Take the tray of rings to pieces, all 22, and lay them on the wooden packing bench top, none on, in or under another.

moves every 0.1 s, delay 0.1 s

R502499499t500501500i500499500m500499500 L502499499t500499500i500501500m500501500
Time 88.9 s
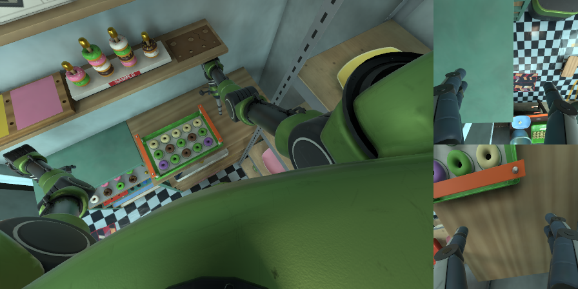C572 R501712386500600500462500593126t500425646i512574647m488574647e525626327 L327713273500600500538500407126t500575645i512426647m488426647e395632251

R502499499500495500500t500509500i500491500m500491500 L502499503502496503500t500491500i500509500m500509500
R502499499500488500500t500512500i500488500m500488500 L504500510505490507500t500488500i500512500m500512500
R503499499500482500500t500511500i500489500m500489500 L505501516507485511500t500489500i500511500m500511500
R504498499500478500500t500510499i500490499m500490499 L507501518509482512500t500489500i500511500m500511500
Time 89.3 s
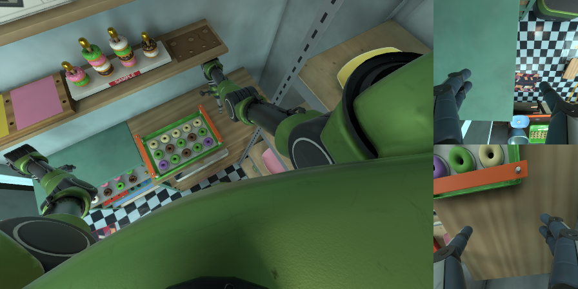C572 R501713386500600500456500590111t500435646i512563647m488563647e525626327 L328713275496600503543504410112t500565646i512436647m488436647e396633250

R506498499500477500500t500511500i500489500m500489500 L507500519509481513500t500489500i500511500m500511500
R507497499500476500500t500511500i500489500m500489500 L508499518509480513500t500489500i500511500m500511500
R509497499500477500500t500512500i500488500m500488500 L510498517510479511500t500489500i500511500m500511500
R510497499500477500500t500511500i500489500m500489500 L511497516510479510500t500489500i500511500m500511500
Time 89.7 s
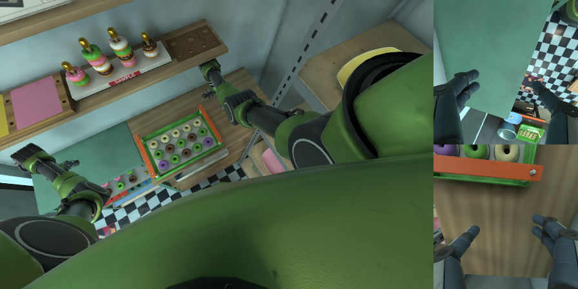C572 R503712386500600500434500575086t500448646i512551647m488551647e524628324 L329713281480597510560520422087t500553646i512449647m488449647e403639248

R512497500501477500500t500511500i500489500m500489500 L513495515510479509500t500489500i500511500m500511500
R514498501502477500500t500511500i500488500m500488500 L514494514510479508500t500489500i500511500m500511500
R515498502503477500500t500503500i500498500m500498500 L517492513511478507500t500498500i500501500m500501500
R515498502504477500500t500513498i500490499m500490499 L518491511511478506500t500492499i500507499m500507499
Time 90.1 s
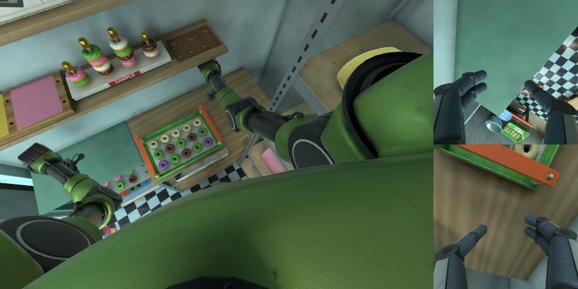C572 R506711386500600501416499555060t500461646i512538647m488538647e526632320 L333712286467593514574535442061t500540646i512461647m488461647e411643245

R513497502505477500500t500502500i500499500m500499500 L521490510511478505500t500496500i500504500m500504500
R510496500505477500500t500512498i500490499m500490499 L522489509511478503500t500495500i500505500m500505500
R505494498505477500500t500501500i500499500m500499500 L525488508511477502500t500493499i500505500m500505500
R501492495505477500500t500499500 L526486506511477501500t500483496i500513498m500513498
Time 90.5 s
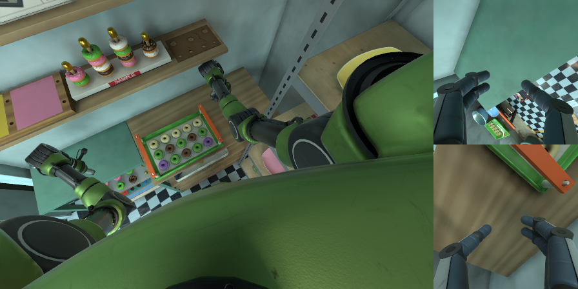C572 R510711387499600505405497531045t500469645i512532646m488532646e529638313 L339709290458589515583545468052t500535646i512465647m488465647e420647241

R497490492505477500500 L529486505511477500500t500501500i500501500m500501500
R494488489506477500500 L531484504511478498500t500505501
R489485487506477500500 L534484504511478497500
R485483484505477500500 L535482502511478496500
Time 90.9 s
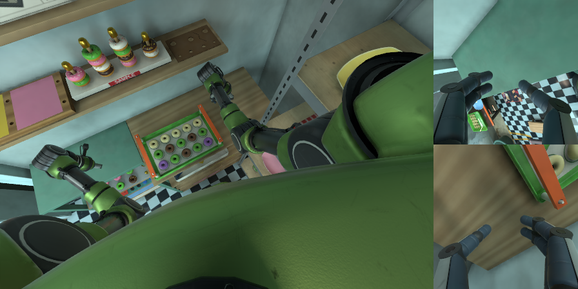C572 R508707385496599510400496504049t500466645i512533646m488533646e531643304 L348704292454588514588547496046t500532645i512469647m488469647e428650237

R480480481505478501500 L538482501511478494500
R475478479505478501500 L540480501510479492500
R471476476505477501500 L543479500510479491500
R467474474505477500500 L545478499510479490500
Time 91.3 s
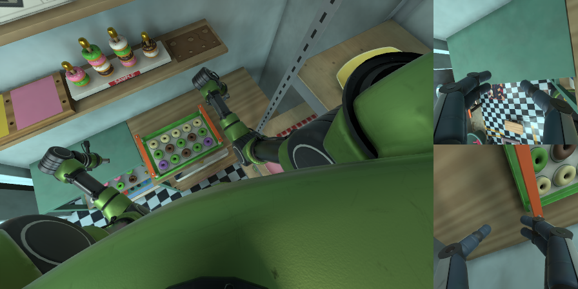C571 R501701379492599515402496479049t500466645i512533646m488533646e533647294 L360698293457589513589539524049t500534645i512467647m488467647e437653232

R463471470505477500500 L548477498510480489500
R459469468505478501500 L550475497510481487500
R456468466504478501500 L553473497509482486500
R454468465504479501500 L555471496509482484500
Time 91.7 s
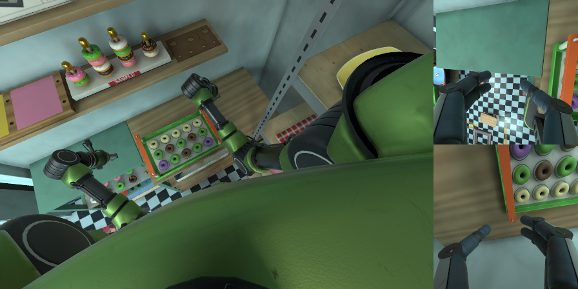C571 R488691370488598518411498454049t500466645i512533646m488533646e533650286 L376690293465593515584524548049t500534645i512467647m488467647e446653225

R455469467504481501500 L554471495508484484500
R459472470503484501500 L551473495507485484500
R470479478502488500500 L539479495505489487500
R483487487 L524488497
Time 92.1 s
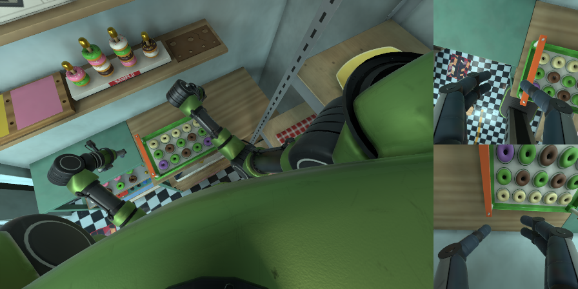C571 R473682360484597519423500436049t500466645i512533646m488533646e532650282 L394681292479596518576505564049t500534645i512467647m488467647e454653219

hold
hold
L501499500501500500500
hold
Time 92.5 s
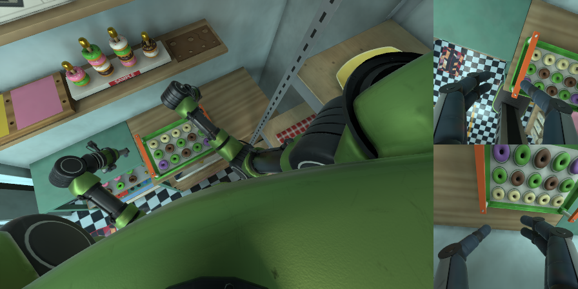C571 R470679358483597519426500433049t500466645i512533646m488533646e530650282 L398679292483597518574500567049t500534645i512467647m488467647e457653216

hold
hold
hold
L501499498
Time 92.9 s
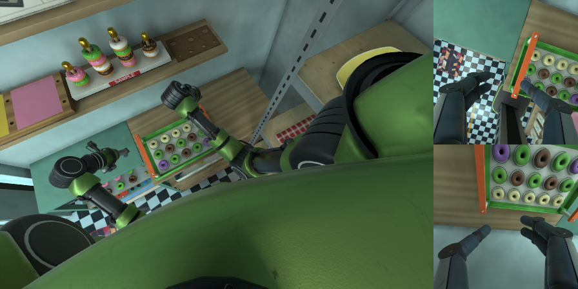C571 R471679358483597519426500433049t500466645i512533646m488533646e530650282 L398679292483597519574500567049t500534645i512467647m488467647e457653216

R502499499
hold
R502499498
hold
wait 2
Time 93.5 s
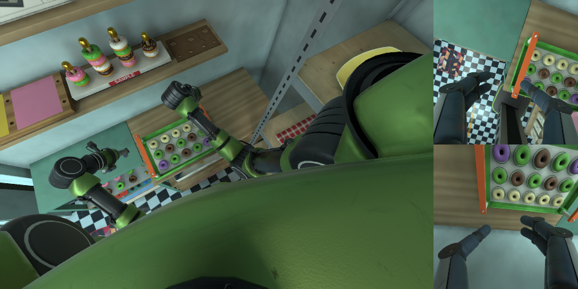C571 R471679357483597519426500433049t500466645i512533646m488533646e531650282 L398679291483597519574500567049t500534645i512467647m488467647e457653216

B500500498
B499503488
B499508470
B498513453
B498516443
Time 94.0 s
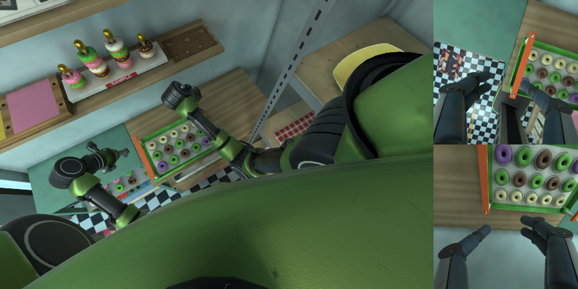C572 R471679357483597519426500433049t500466645i512533646m488533646e530650281 L397679291483597519574500567049t500534645i512467647m488467647e457653216

B498516443
B498514451
B498509466
hold
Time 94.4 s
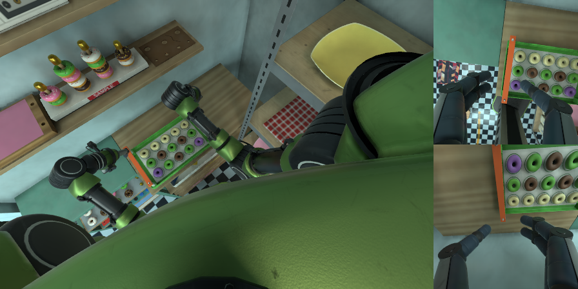C571 R471679358483597519426500433049t500466645i512533646m488533646e531650282 L398679292483597519574500567049t500534645i512467647m488467647e458653217

hold
hold
hold
hold
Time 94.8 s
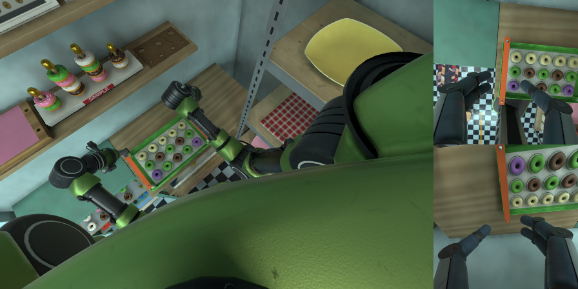C571 R471679357483597519426500433049t500466645i512533646m488533646e531650282 L398679291483597519574500567049t500534645i512467647m488467647e457653216

hold
R500500499
R501504499e500504500 L501504499e499504500
R502511499e500511500 L501510500e499511500
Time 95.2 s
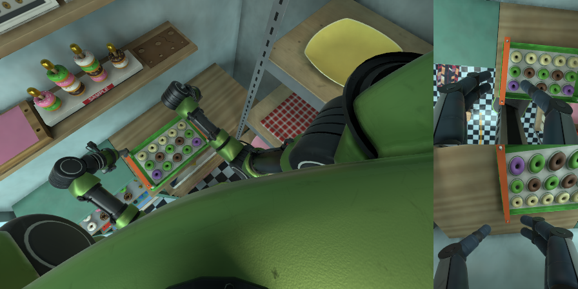C571 R471679357483597519426500433049t500466645i512533646m488533646e531650282 L398679291483597519574500567049t500534645i512467647m488467647e457653216

R502519499e500519500 L502519500e500519500
R501527500e500524500 L501527499e500524500
R500530500e500527500 L501531499e501526499
R500531499e500527500 L500531499e501527499
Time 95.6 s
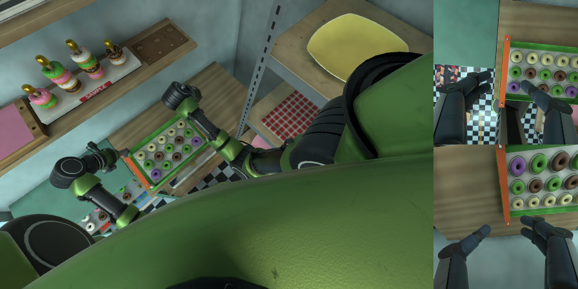C571 R471680357483597519426500433049t500466645i512533646m488533646e531650282 L398680292483597519574500567049t500534645i512467647m488467647e457653216

R501528499e500527500 L501529499e500527500
R501527499e500527500 L501527499e500527500
R501526499e500527500 L501526499e500527500
R501525499e500527500 L501525499e499527501
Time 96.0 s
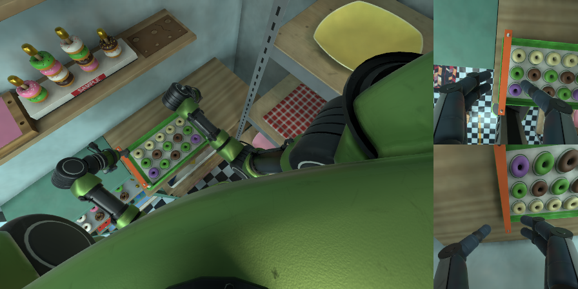C571 R471681357483597519426500433049t500466645i512533646m488533646e531650282 L398681291483597519574500567049t500534645i512467647m488467647e458652216

R501525499e500527500 L501525499e499527501
R501526499e500527500 L501526499e499527500
R501526499e500527501 L501526499e499527500
R501524499e499527501 L501524499e499527501
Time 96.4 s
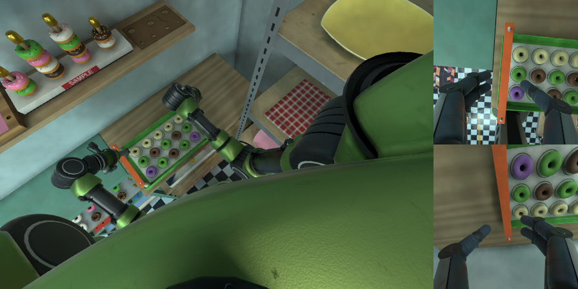C571 R471681357483597519426500433049t500466645i512533646m488533646e531650282 L398681291483597519574500567049t500534645i512467647m488467647e458652216

R501519500e498525502 L501518499e498527502
L501510500
hold
hold
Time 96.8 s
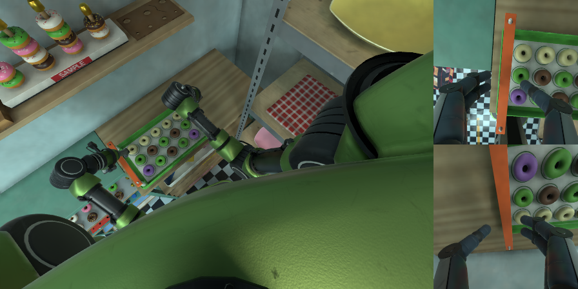C571 R471680357483597519426500433049t500466645i512533646m488533646e531650282 L398679291483597519574500567049t500534645i512467647m488467647e457653216

hold
R501510498t500503500i500497500m500497500 L501510498t500497500i500503500m500503500
R501520497t500511500i500489500m500489500 L501520498t500488500i500512500m500512500
R501525497t500511500i500488500m500488500 L501525498t500488500i500512500m500512500
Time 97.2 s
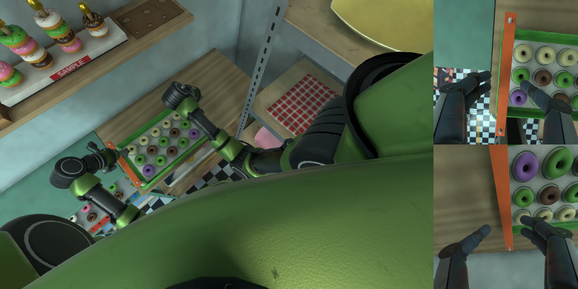C571 R471681357483597519426500433047t500468645i512531646m488531646e531650282 L398681291483597519574500567047t500532646i512469647m488469647e457653216

R501522498t500511500i500488500m500488500 L501523498t500488500i500512500m500512500
R501515499t500511500i500488500m500488500 L501515498t500489500i500512500m500512500
R501508499t500501500i500499500m500499500 L501509499t500496499i500504499m500504499
Rt500506498i500495498m500495498 Lt500499500i500501500m500501500
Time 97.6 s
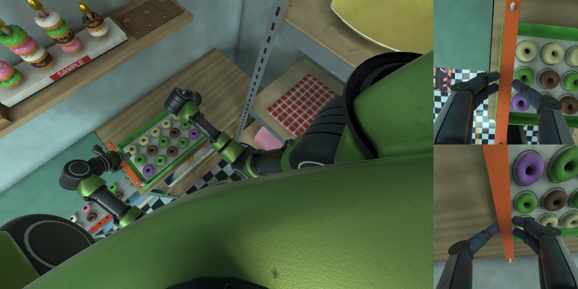C571 R471688357483597519426500433019t500481645i512518647m488518647e532651280 L398688291483597519574500567019t500518646i512482647m488482647e459652215

R501502499t500511495i500492496m500492496 Lt500494497i500505498m500505498
Rt500515494i500488496m500488496 Lt500487495i500510497m500510497
Lt500483493i500513495m500513495
hold
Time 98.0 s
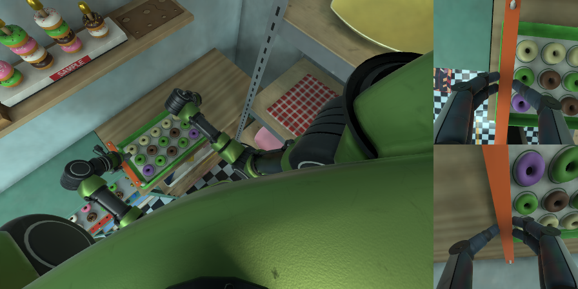C571 R471688357483597519426500433017t500483644i512517646m488517646e532651280 L398688291483597519574500567017t500517645i512483646m488483646e459652215

Lt500485494
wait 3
L501500500
hold
hold
R501493500 L501493499
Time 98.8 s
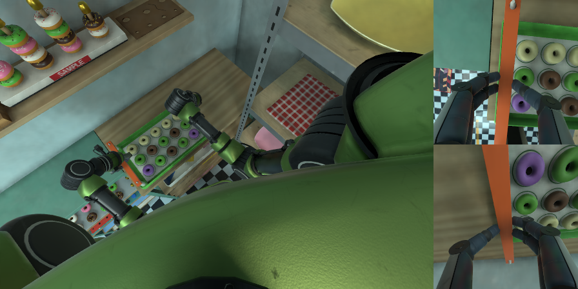C571 R471688357483597519426500433017t500483644i512516646m488517646e532651280 L398688291483597519574500567017t500517645i512483646m488483646e459652215

R501485500 L501485500
R501476502 L502476501
R503472506 L505471505
R507479522500496500500 L516474518500503500500
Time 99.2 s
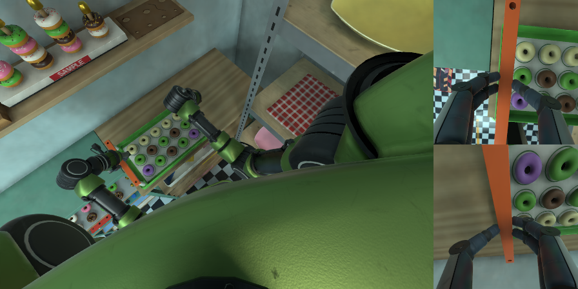C571 R471683357483597519426500433017t500483644i512517646m488517646e532651281 L398684291483597519574500567017t500517645i512483646m488483646e459652215

R511491539500491500500 L529480534500506500500
R513502548500489500500 L539489547500508500500
R513507547501489501500 L544494554500508500500
R512509542501491501500 L545498555500509500500
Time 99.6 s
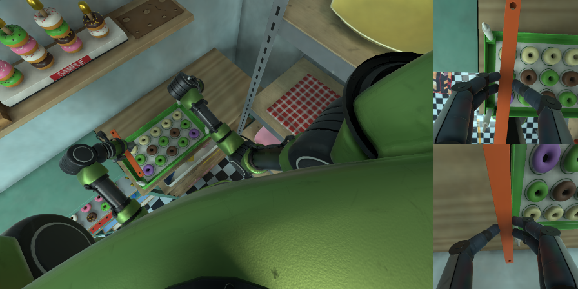C571 R474681369482597517432500427017t500483644i512517646m488517646e530649286 L407678303484597520578501562017t500517645i512483646m488483646e454653217

R511508538501491501500 L546499555501509500500
R511509537501492500500 L545499555501509499500
R511508537501492500500 L546499555501509499500
R511509538501492500500 L545499555501509499500
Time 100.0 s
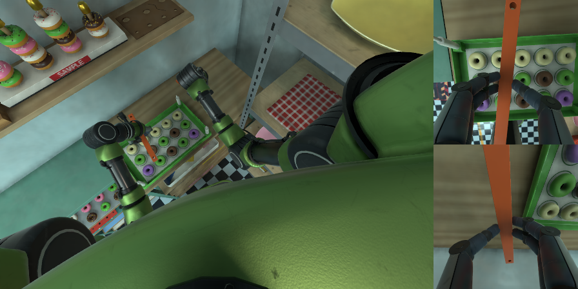C571 R477684382479597515440500420017t500483644i512517646m488517646e530648292 L421677321485597521584501554017t500517645i512483646m488483646e448653224

R510508538501492500500 L546499556501509499500
R511509537500492500500 L545499556501509500500
R510508537500492501500 L545499556501509500500
R511509537501492501500 L545500555501508500500
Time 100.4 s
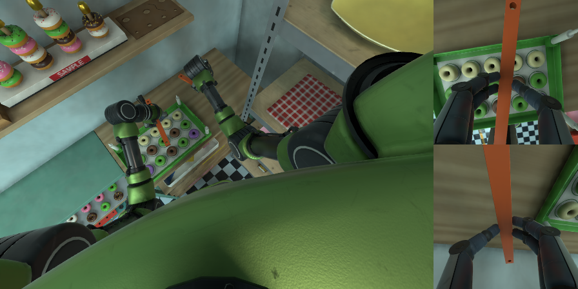C572 R480687395478597513448500415017t500483644i512517646m488517646e529645298 L436677340488597522589501546017t500517645i512483646m488483646e444652237

R511508537501492500500 L545499555501508499500
R510508537501492500500 L545499555501509499500
R510508537501491500500 L545499555501509499500
R510508537501492500500 L544500555500509500500
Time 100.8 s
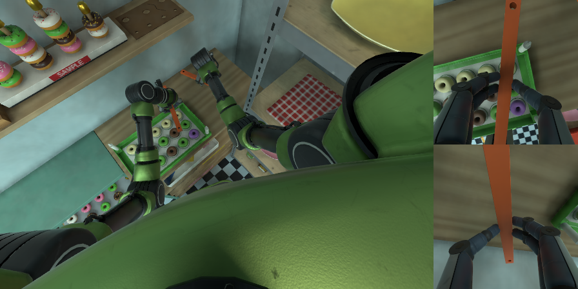C572 R483690407477597511456500410017t500483644i512517646m488517646e528641307 L451677358490597524593500537017t500517645i512483646m488483646e445649253

R510508537501492500500 L544502555500510500500
R510510535501492500500 L543508554501511500500
R509513532501491501500 L541517551501511499500
R507519525 L535532544501508499500
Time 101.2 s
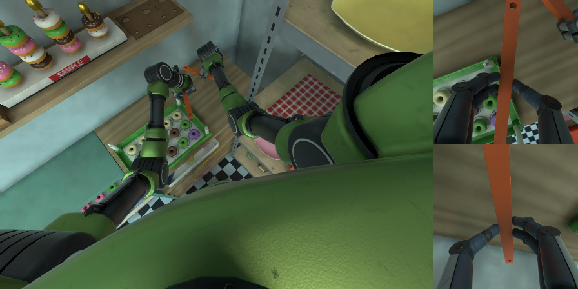C572 R486694420476597509465500406017t500483644i512517646m488517646e527635317 L465679376493597524596501526017t500517645i512483646m488483646e449641270

R505524518 L529545536
R503526509500499500500 L519556524
R501524503t500512496i500489496m500489496 L511559513
R500519499 L504552504
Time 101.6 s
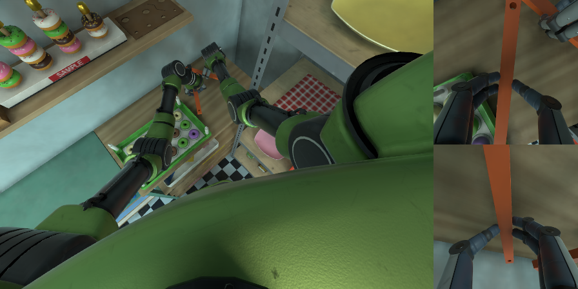C572 R488702426475596508469499405017t500483644i512517646m488517646e527628325 L475694388495597524598500521017t500517645i512483646m488483646e453631283

R500515497 L500540500
R500508498 L498524498
L498511498
hold
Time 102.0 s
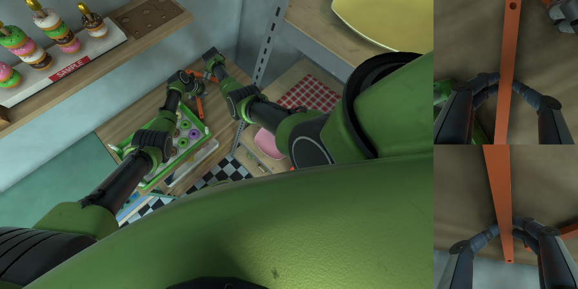C572 R488707426475596508469500405017t500483644i512517646m488517646e526626327 L476707389495597525598500521017t500517645i512483646m488483646e454627289

hold
hold
Rt500509497i500492497m500492497 Lt500489496i500510497m500509497
R500498498t500503499i500497499m500497499 Lt500496499i500503499m500503499
R500496498t500499500i500501500m500501500 L499497498t500501500i500499500m500499500
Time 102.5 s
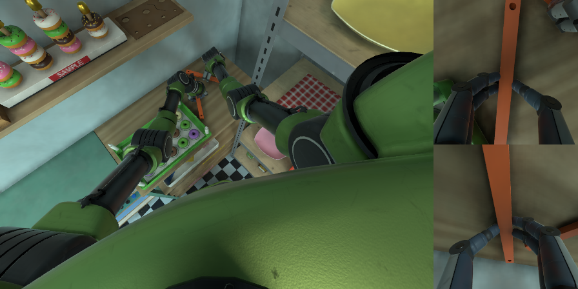C572 R488707426475596508469500405017t500482644i512517646m488517646e526625328 L476707389495597525598500521017t500517645i512483646m488483646e453626289

R500493498t500498500i500502500m500502500 L499494498t500502500i500498500m500498500
R499482498t500497500i500503500m500503500 L499480497t500503500i500497500m500497500
R498471494t500496500i500504500m500504500 L497467493t500504500i500496500m500496500
R494466480500499499500t500487500i500513500m500513500 L489465477503500500500t500508500i500492500m500492500
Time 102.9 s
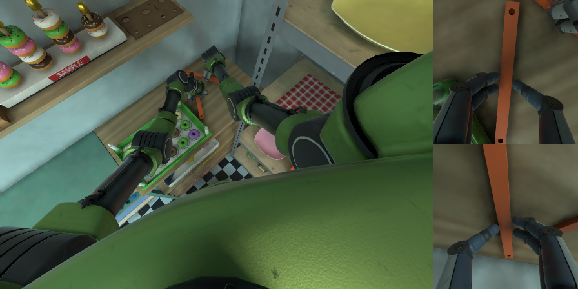C572 R488705426475596508469500405023t500479644i512519646m488519646e526626327 L475704389495597525598500521023t500520645i512480647m488481646e453627288

R490470465500498498500t500480501i500520501m500520501 L479471460505500499500
R485479451500497497500t500474501i500526501m500526501 L472481445506500499500
R482487444499496497500t500479500i500522500m500522500 L468488438507501498500
R481493441499496497500t500487500 L466493437507501498500
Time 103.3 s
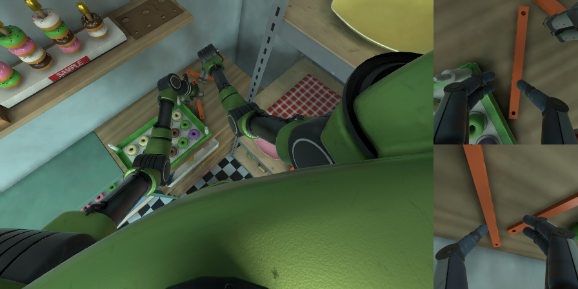C572 R485696415477597508471501404067t500457646i512541647m488541647e527635316 L469695377496595530598498521037t500527645i512473647m488474646e450639272

R481496440499497497500 L464496438508500498500
R481497440499497496500 L463496440509500499500
R481497441499497496500 L462497440510499499500
R480497441499496496500 L460497441511499499500
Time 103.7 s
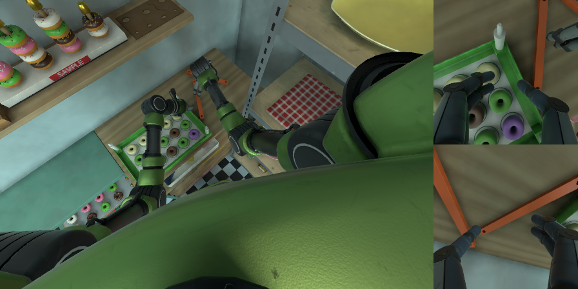C572 R479694396480598506475501403085t500448646i512551647m488551647e529643302 L457693358498592540598494520038t500528645i512473647m488473646e446650249

R479497441499496497500 L458497443512499500500
R477498442499496497500 L456498445513498501500
R476499443498496497500 L454498447514498501500
R474499445498496496500 L452499449515497502500
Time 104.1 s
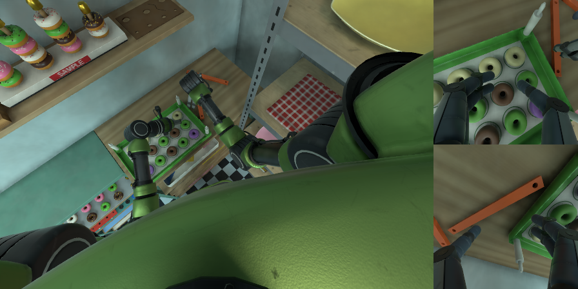C571 R472693377484599505479502402086t500448646i512551646m488551647e530648291 L443692340498585552597491520038t500528645i512473647m488473646e447653226

R472499445499496496500 L451499451516497503500
R470500446499496496500 L449499454517496504500
R469501447499496496500 L447500456518495504500
R467502448499496496500 L445501459518494506500
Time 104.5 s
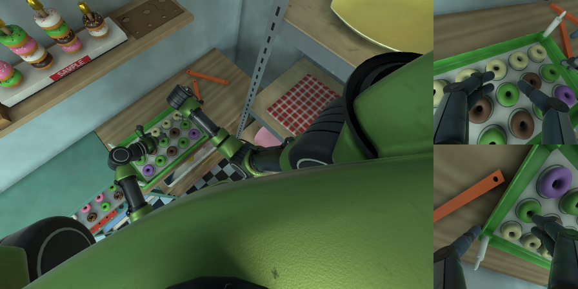C571 R462694359488599504483502401086t500448646i512551646m488551647e530650284 L427692324494574567597489521038t500528645i512473647m488473646e455652209

R465502450499496496500 L443502462519493508500
R463502451498495495500 L442503466519493509500
R462503452498495495500 L440503470519492510500
R461504453498495495500 L440504474519491511500
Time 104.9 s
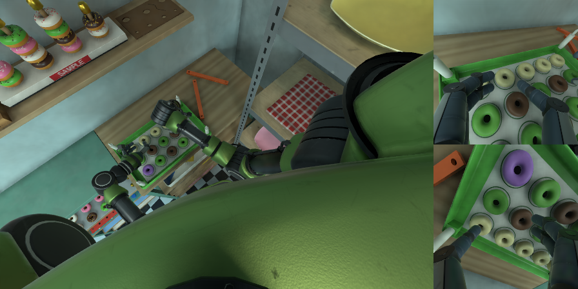C571 R451694343494600502488501401086t500448646i512551646m488551647e527649280 L408692312484557580596491526038t500528645i512473647m488473646e466650208

R460504455499495496500 L441504478518491512500
R463503459499496496500 L445504481517491512500
R468502465499496497500 L451503484515492511500
R479501476 L467502489510494508500
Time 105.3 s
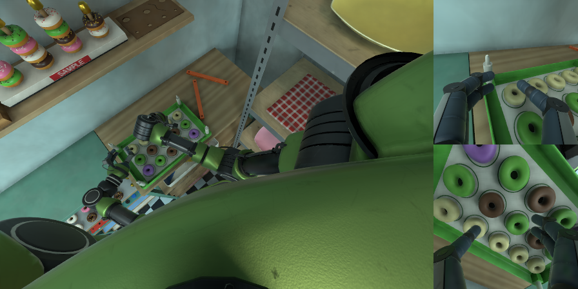C571 R438696328499600501494501400086t500448646i512551646m488551647e519647279 L388693305469536588594497534038t500528645i512473647m488473646e466651216

hold
L496500498
hold
hold
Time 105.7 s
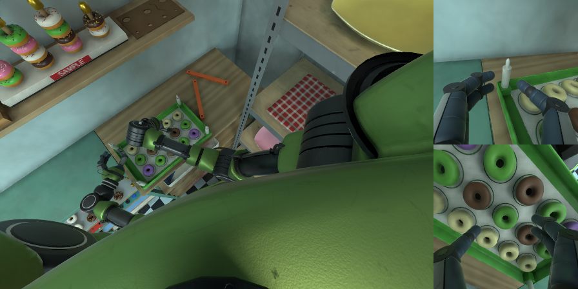C571 R434696324500600500495500400086t500448646i512551646m488551647e515646278 L382693303464529589593500537038t500528645i512473647m488473646e463652219

R501500499
R501506499t500508500i500491500m500491500 L499501505t500496500i500505500m500504500
R502517500t500512500i500488500m500488500 L496505514
R502525501t500511500i500488500m500488500 L494508521t500496500i500505500m500504500
